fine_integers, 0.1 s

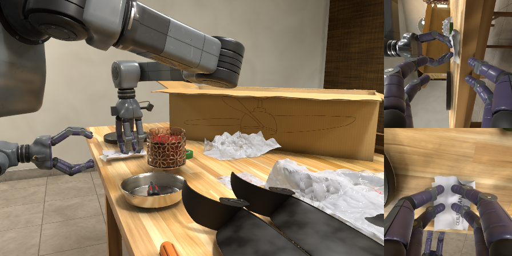R 531 -47 23, 3 -2 -100, -61 -80 0, 12, tips 22 -16 176, 22 16 176, -22 15 176, -22 -16 176. L 450 69 28, 67 -74 -1, -1 1 -100, 80, tips 22 50 176, 22 -49 176, -22 -49 176, -22 49 176. Camera -379 -660 296, 91 38 -18, 39 -92 0
53118,-4692,2274,29645,-10013,572,1248,2203,-1599,17600,2211,1569,17633,-2211,1549,17601,-2211,-1587,17577,45048,6926,2798,-6938,18037,-17831,7980,2211,4959,17555,2211,-4941,17602,-2211,-4927,17575,-2211,4946,17590

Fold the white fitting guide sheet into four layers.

53287,-4604,1697,29658,-10021,597,1280,2203,-1607,17599,2211,1531,17603,-2211,1603,17624,-2211,-1601,17573,45048,6926,2797,-6936,18036,-17833,8002,2211,4980,17557,2211,-4972,17605,-2211,-4958,17577,-2211,4922,17592
